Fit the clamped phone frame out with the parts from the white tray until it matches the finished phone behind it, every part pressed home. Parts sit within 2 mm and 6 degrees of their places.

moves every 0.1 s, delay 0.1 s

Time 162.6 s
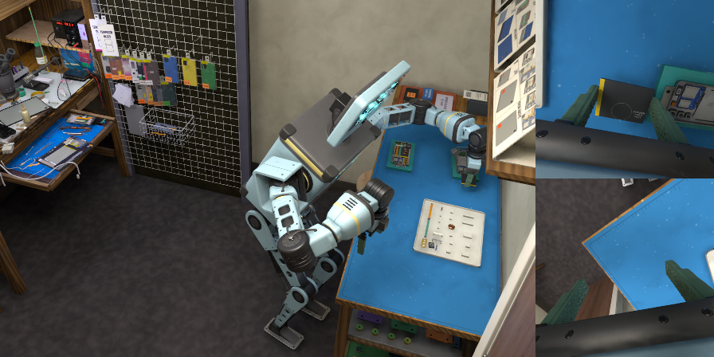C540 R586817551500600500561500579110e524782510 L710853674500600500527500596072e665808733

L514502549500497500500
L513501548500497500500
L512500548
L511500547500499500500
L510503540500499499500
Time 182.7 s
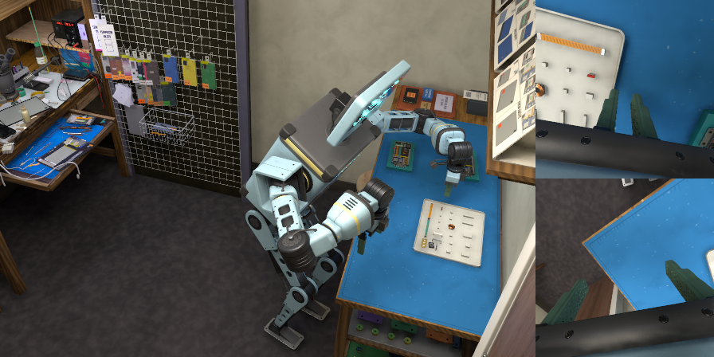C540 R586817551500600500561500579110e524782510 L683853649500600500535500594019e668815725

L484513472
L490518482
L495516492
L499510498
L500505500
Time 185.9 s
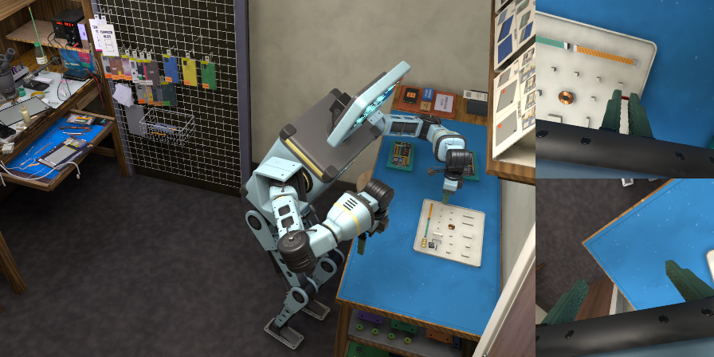C540 R586817550500600500561500579110e524783510 L679852642500600500534500594011e671815716

L520497545500498500500
L521500545500498500500
L521501545500498500500
L521500545500498500500
L520498546500498500500
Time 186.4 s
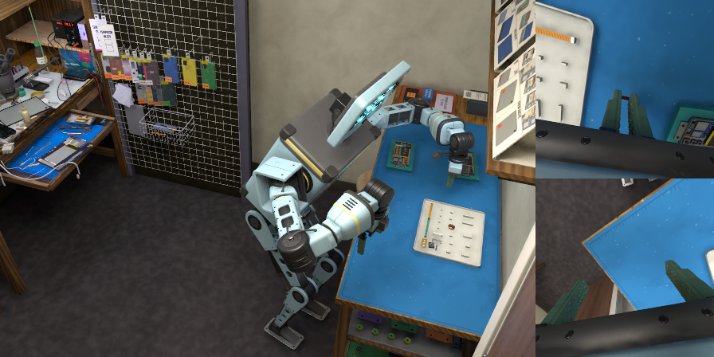C540 R586817551500600500561500579110e524783510 L690851665500600500531500595011e663807737

L520498546500497500500
L520499545500497500500
L521502544500498500500
L520503543500498500500
L519503544500498500500
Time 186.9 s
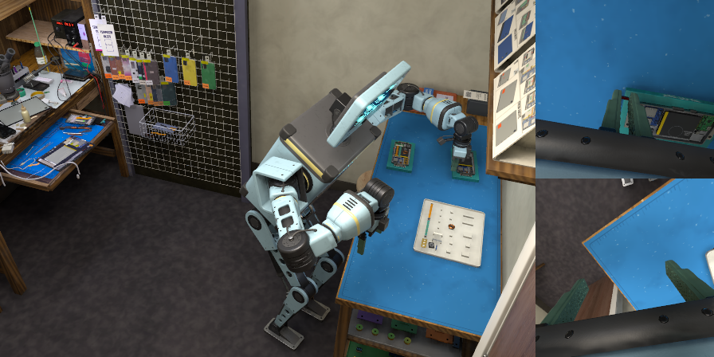C540 R586817551500600500561500579110e524783510 L700850690500600499527501596011e653799750

L518501546500498499500
L518501545500498499500
L518502542
L515508532
L511512521
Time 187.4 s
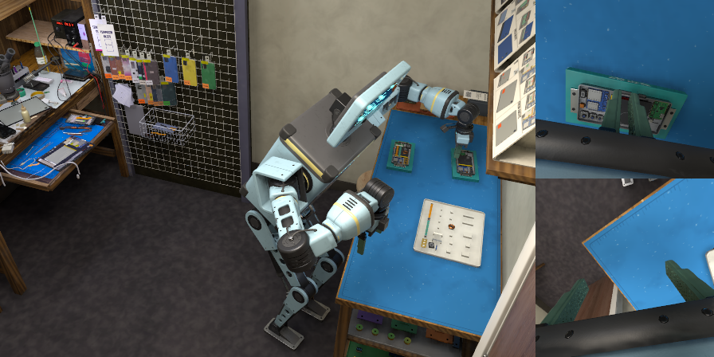C540 R586817551500600500561500579110e524783510 L710852713500600499523501597011e646792757

L505512510
L502509503
L501506500
hold
L500501499
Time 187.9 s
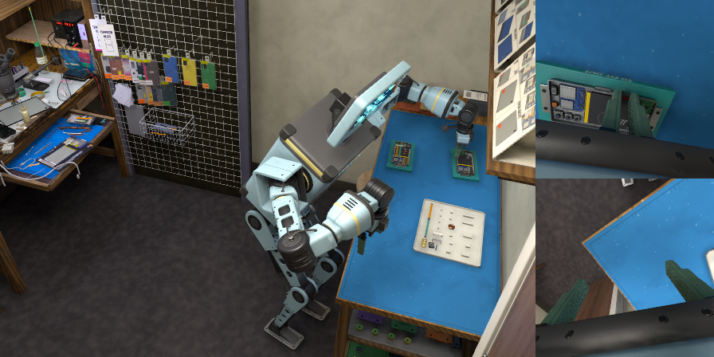C540 R586817551500600500561500579110e524783510 L713857719500600499523501597011e646792757

hold
hold
hold
L500501500
L499501499
L499501499
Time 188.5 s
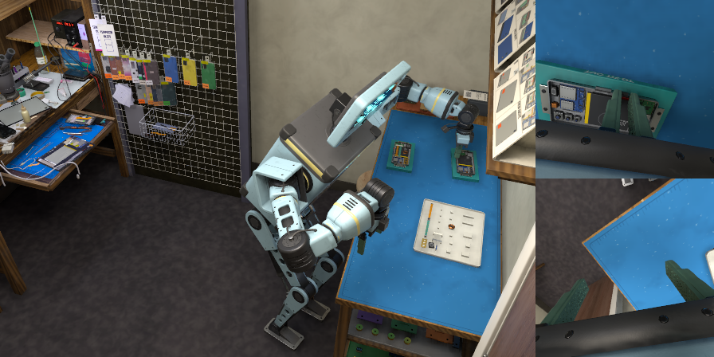C540 R586817551500600500561500579110e524783510 L713857719500600499523501597011e646793757

L500501500
hold
L500501500
hold
hold
hold
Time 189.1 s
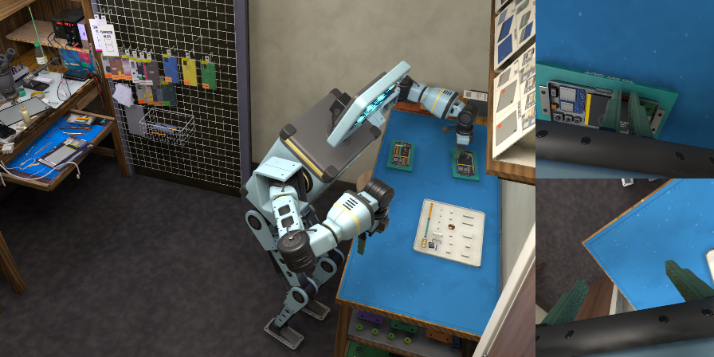C540 R586817551500600500561500579110e524783510 L713858719500600499523501597011e646793757

hold
L500501500
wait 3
L500501500
hold
L501501500
hold
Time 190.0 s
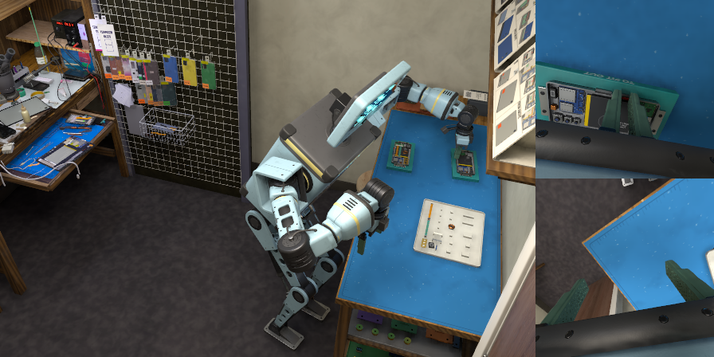C540 R586817551500600500561500579110e524783510 L713858719500600499523501597011e646793757

hold
hold
L499501500
hold
hold
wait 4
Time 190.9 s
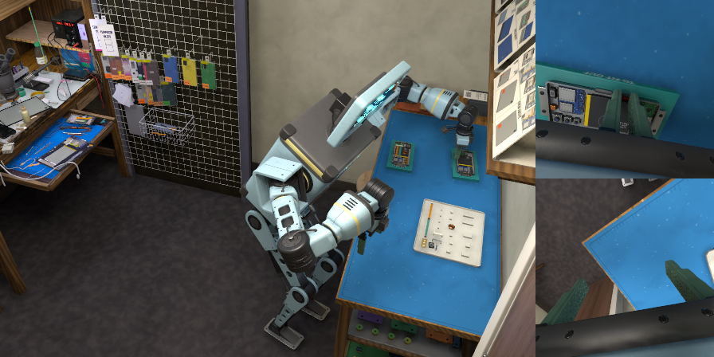C540 R586817551500600500561500579110e524783510 L713858719501600499523501597011e646793757

hold
hold
L500501499
L500500499
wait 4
L500499500
hold
hold
hold
L500500500500500500504
hold
hold
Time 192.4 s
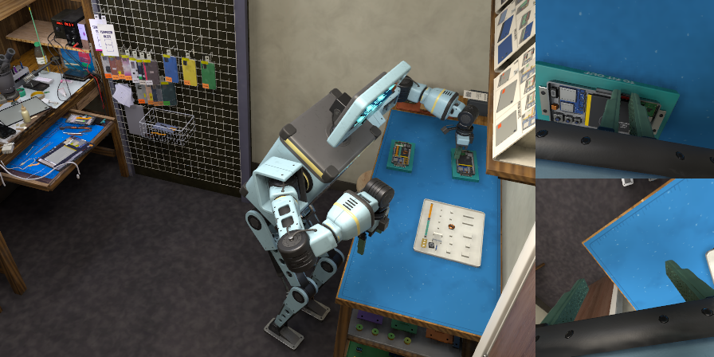C540 R586817551500600500561500579110e524783510 L713858718500600499523501597015e646793756

hold
hold
hold
L498500500500497500500
L496500501501494500500
L494500502501491500500
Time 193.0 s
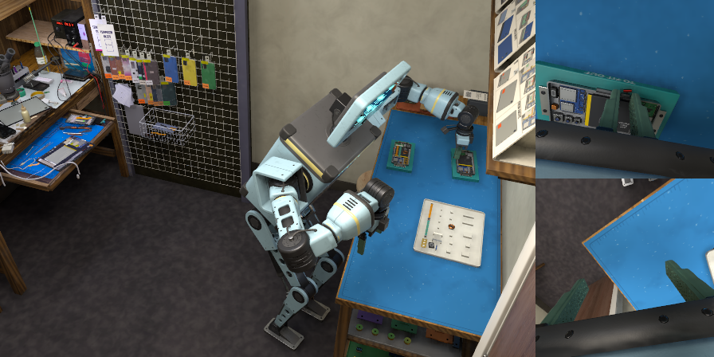C540 R586817551500600500561500579110e524783510 L713858718500600499522501598015e646793757

L493500503500490500500
L494501502500490500500
L495501502501492501500
L497500501500496501500
L499500500500499500500
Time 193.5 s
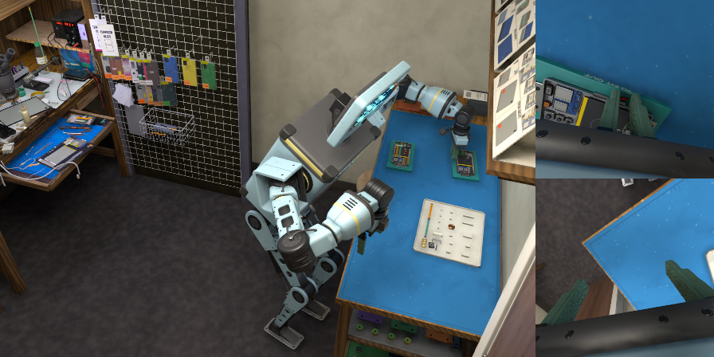C540 R586817551500600500561500579110e524783510 L709858720500600500505500600015e644791758

L500500500
hold
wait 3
L499501500
L499502500
L500502500
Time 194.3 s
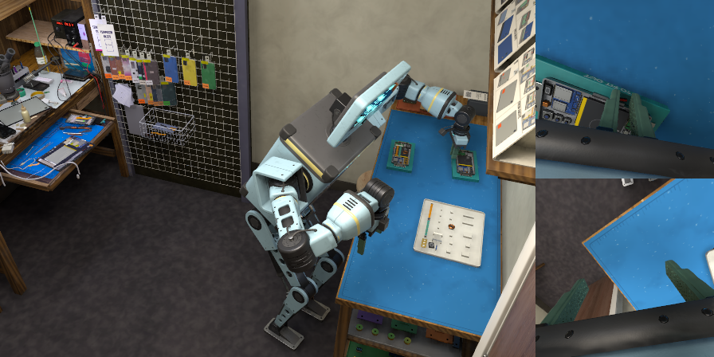C540 R586817551500600500561500579110e524783510 L709859720500600500504500600015e644790758

L500502500
hold
hold
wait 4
L500501500
hold
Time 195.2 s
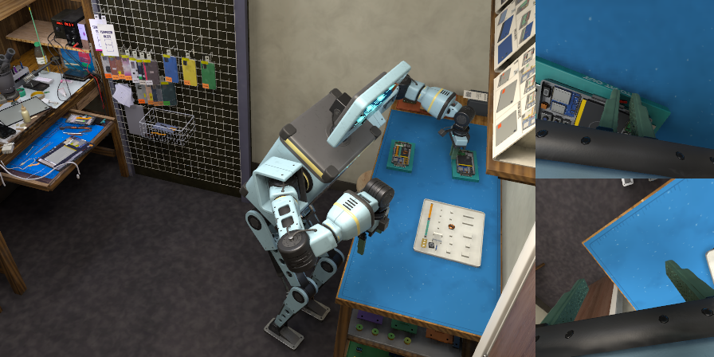C540 R586817551500600500561500579110e524783510 L709859720500600500504500600015e644790758

L500501499
hold
hold
hold
L500500500500500500497
hold
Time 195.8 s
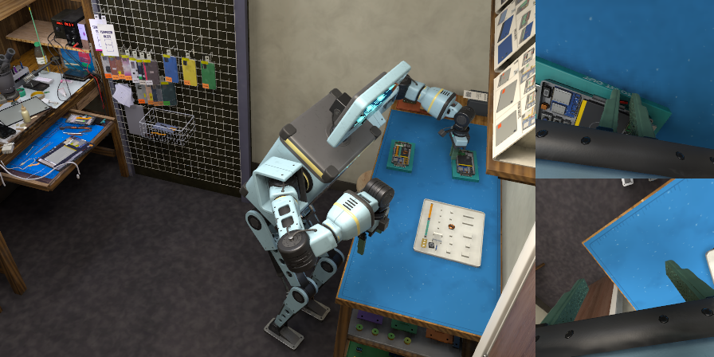C540 R586817551500600500561500579110e524783510 L709860719500600500504500600015e644791758

L500500500500500500497
hold
hold
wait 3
L500498500
L500496500
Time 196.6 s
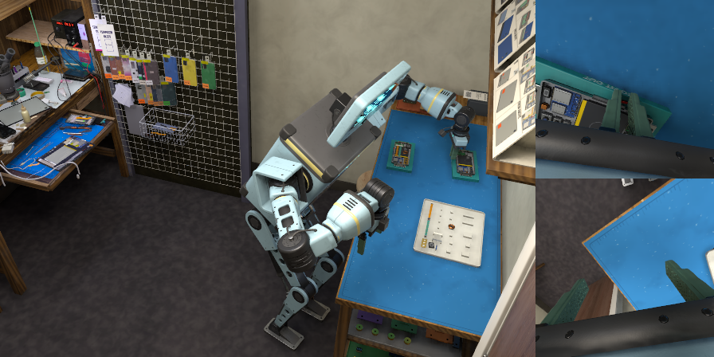C540 R586817551500600500561500579110e524783510 L709860719500600500504500600012e644791758

L500494500
L500494500
L502494499500505500500
L504495499499510500500
L505498499499512500500
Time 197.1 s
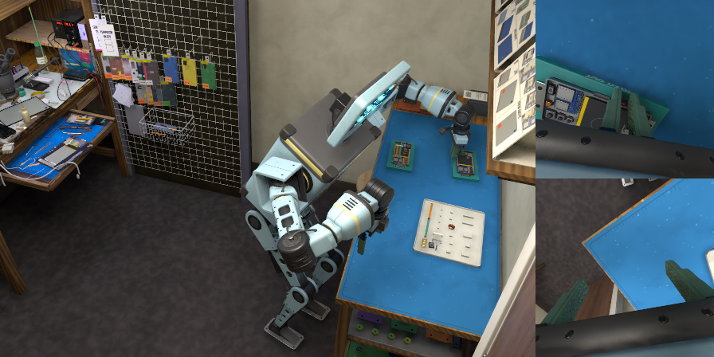C540 R586817551500600500561500579110e524783510 L709857719500600501507499600012e644790758

L505501500500511500500
L503503500500507500500
L501503500
hold
hold
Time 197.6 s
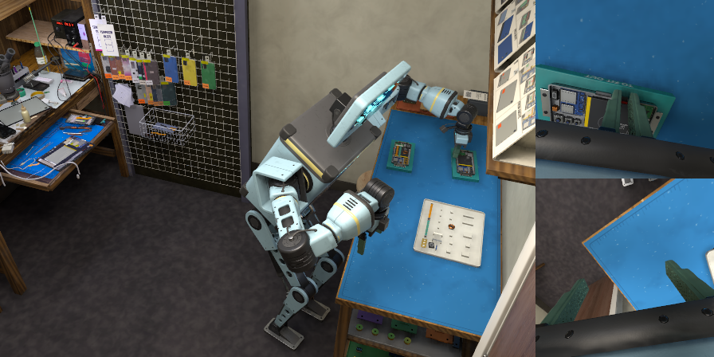C540 R586817551500600500561500579110e524783510 L711857719500600499522501598012e645791757

hold
L499501500
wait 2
L500501500
hold
L500502500
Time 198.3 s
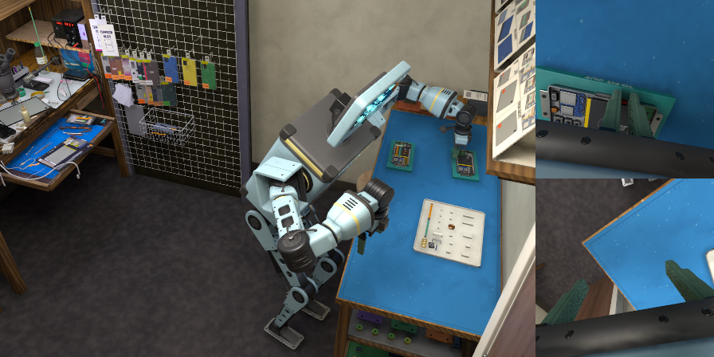C540 R586817551500600500561500579110e524783510 L711858719500600500522500598012e645791757

hold
hold
hold
L500500501
L500501501
L501501501
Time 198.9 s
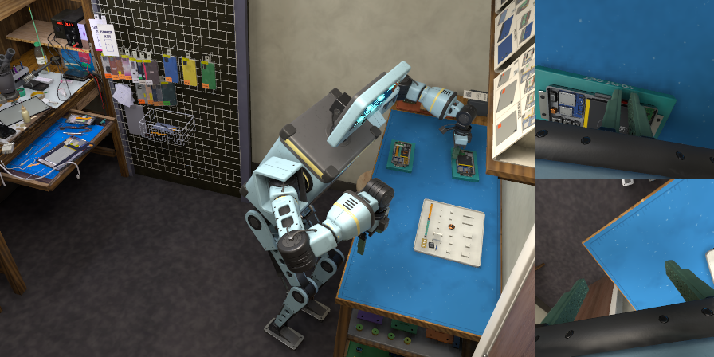C540 R586817551500600500561500579110e524783510 L711858719500600499522501598012e645791757

hold
hold
L500501500
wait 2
L500501500500501500504
hold
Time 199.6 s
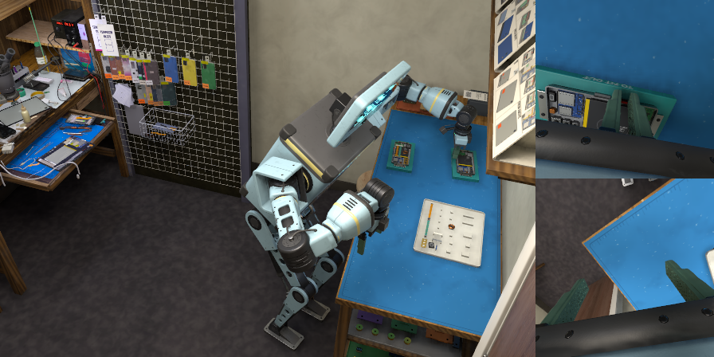C540 R586817551500600500561500579110e524783510 L711858719500600499522501598013e645791757

L500501501500500500500
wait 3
L500500500
L500498500
L501497500500500500485
L502497499
L503499499500500500495
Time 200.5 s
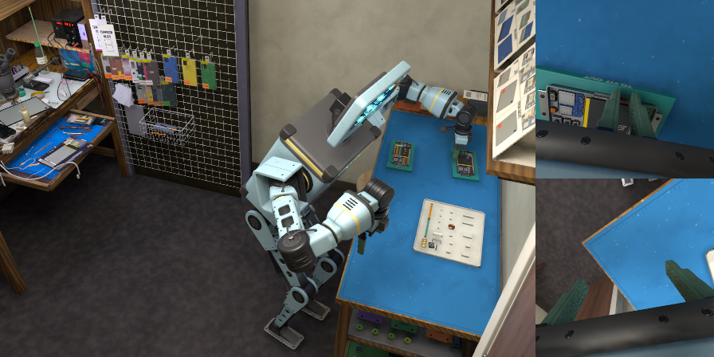C540 R586817551500600500561500579110e524783510 L711858719500600500522500597007e645791757

L503500499
L502500499
hold
hold
L500500500500500500491
hold
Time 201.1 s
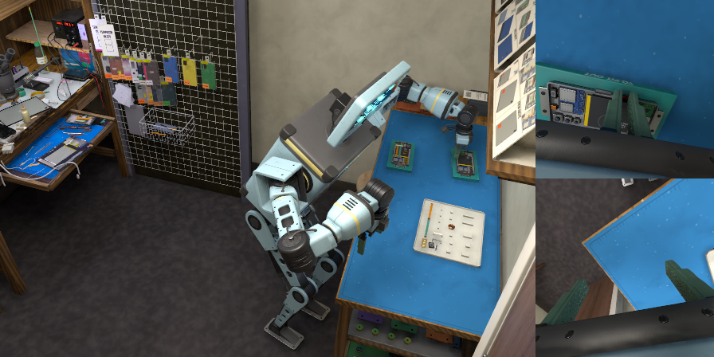C540 R586817551500600500561500579110e524783510 L712857719500600500522500597010e646792757

hold
hold
hold
L500501500
L501503500
L501504500
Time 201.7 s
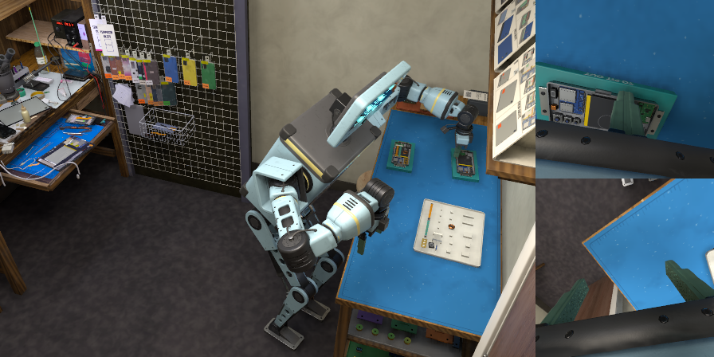C540 R586817551500600500561500579110e524783510 L712858719500600500522500597000e646792757

L500503501
L500502501
L500503501
L500504501
hold
L500505501
L500506501
hold
L500501500
